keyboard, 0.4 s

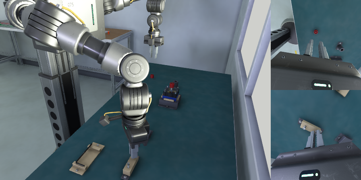R -2 468 454, 0 100 0, -31 0 95, 7. L 112 368 1142, 0 100 0, 85 0 -53, 20. Base. Camera 515, 0 47 88, 100 -1 0

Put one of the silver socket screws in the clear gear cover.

R> a1 r23 x7
